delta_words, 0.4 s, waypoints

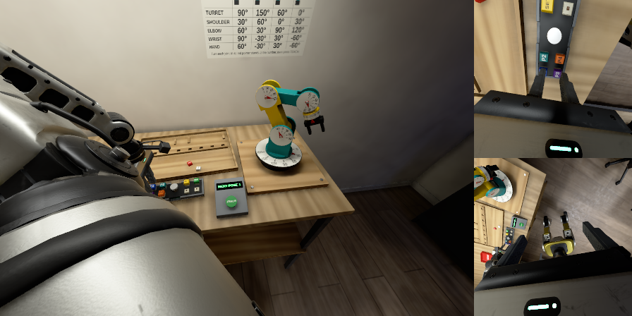R 284 -59 144, 0 100 0, 71 0 -71, 110. L -276 404 309, 0 100 0, 8 0 -100, 28. Base. Head 45 43. Camera 477, 0 68 73, 100 0 0

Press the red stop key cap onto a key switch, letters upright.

R away 1 L right 44 up 1 away 83 cw 32 B500500500
